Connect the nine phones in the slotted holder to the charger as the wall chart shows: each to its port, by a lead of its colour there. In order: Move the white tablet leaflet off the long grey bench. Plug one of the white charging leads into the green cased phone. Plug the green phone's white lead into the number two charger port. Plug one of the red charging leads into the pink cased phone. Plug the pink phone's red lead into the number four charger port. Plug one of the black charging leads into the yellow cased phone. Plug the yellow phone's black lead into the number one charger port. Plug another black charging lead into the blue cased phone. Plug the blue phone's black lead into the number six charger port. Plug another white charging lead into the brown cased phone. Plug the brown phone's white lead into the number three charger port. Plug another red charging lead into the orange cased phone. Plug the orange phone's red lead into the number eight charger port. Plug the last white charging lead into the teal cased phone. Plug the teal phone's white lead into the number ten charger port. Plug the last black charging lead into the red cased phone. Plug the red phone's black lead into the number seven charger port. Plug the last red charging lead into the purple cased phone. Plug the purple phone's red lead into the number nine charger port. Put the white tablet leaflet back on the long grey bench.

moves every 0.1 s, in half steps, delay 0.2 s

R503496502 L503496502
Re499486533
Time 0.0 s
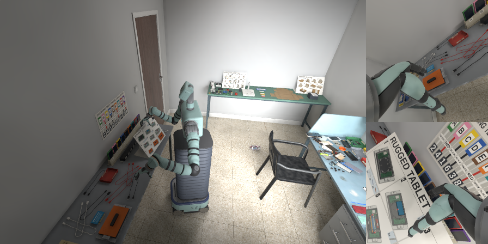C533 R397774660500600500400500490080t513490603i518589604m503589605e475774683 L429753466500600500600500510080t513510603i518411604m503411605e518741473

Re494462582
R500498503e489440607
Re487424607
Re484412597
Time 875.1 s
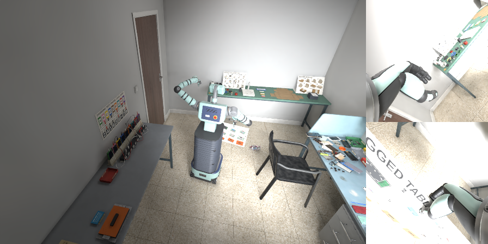C533 R688885806492594467543533584000t512532604i517541605m502543604e706816733 L556736857513594533465535413028t513481604i518440605m504440605e481720782

R500468497e476468499 L500470500e506438492
R498478499e477474497 L502480501500500500500e508448493
R498490496e484492498 Le507470498
L499498502
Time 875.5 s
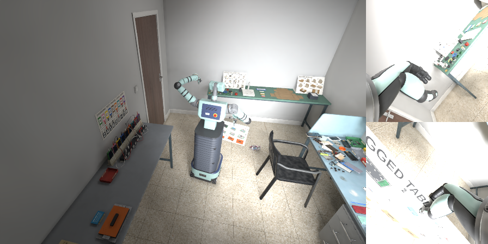C533 R688878806492594466543534583000t512532604i517541605m502543604e701809732 L556730858513594532465535413028t513481604i518440605m504440605e483707780

R500496500
L500494497500500500500
hold
hold
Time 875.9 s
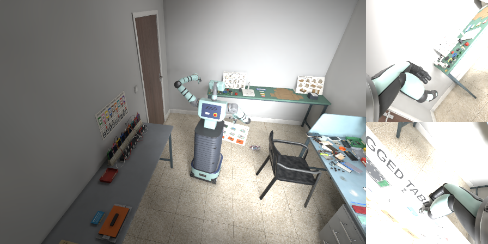C533 R688879806492594466543534583000t512532604i517541605m502543604e701810732 L557731859513594532465534413028t513481604i518440605m504440605e483706780

R498476499
R500456500
R501428498
R498404499
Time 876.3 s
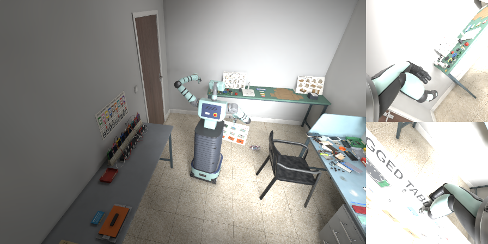C533 R688875806492594466543534584000t512532604i517541605m502543604e702808731 L557730859513594532465535413028t513481604i518440605m504440605e483706780

R500386500
R501378498
R501376498499498502500
R501376498
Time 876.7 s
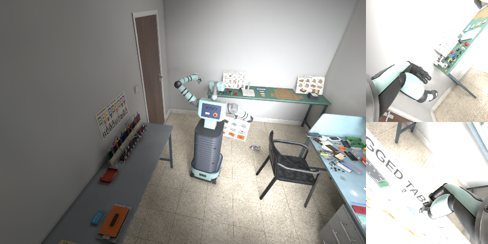C533 R688852806492594467543533584000t512532604i517541605m502543604e709800731 L557730859513594532465535413028t513481604i518440605m504440605e483706780

R498376499
R498374499
R501374498
R501374498
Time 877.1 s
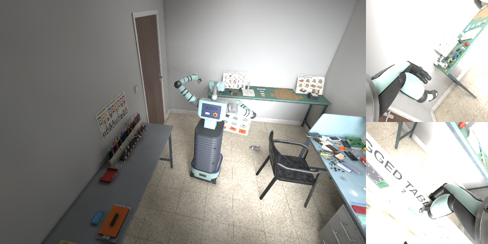C533 R688826806492594467542533584000t512532604i517541605m502543604e716785734 L557730859513594532465535413028t513481604i518440605m504440605e483706780

R498374499
R498374499e513418523
R493376499e506420525
R484376500e501416524
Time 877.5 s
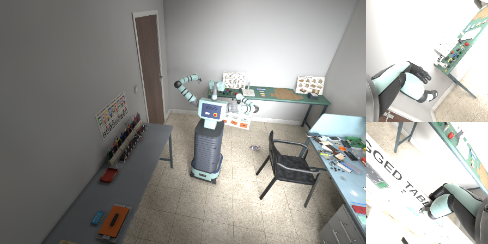C533 R688799806492594466543533584000t512532604i517541605m502543604e720767739 L557730858513594532465535413028t513481604i518440605m504440605e483707780

R470378502e492412532 L497496498
R455384502e486412537
R448394502e480418538
R445406502e476426537
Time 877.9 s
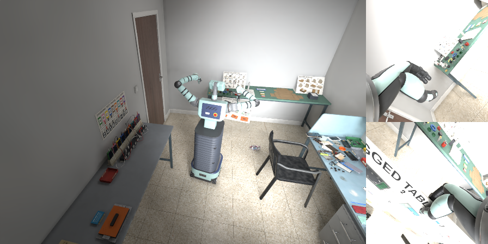C533 R682774806492594466543534584000t511532604i517541605m502543604e719748745 L557730858513594532465535413028t513481604i518440605m504440605e483706780

R455426502e475438531
R469448501e484454518
R483470499t505530483m502491495e488468506
Re495488503
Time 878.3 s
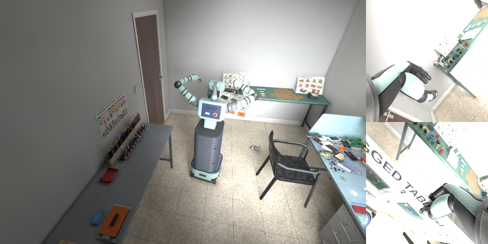C533 R672758807492594466543534584000t511532604i517541605m502543605e715734751 L556730859513594532465535413028t513481604i518440605m504440605e483707780

hold
Rm500492496
hold
B496501506
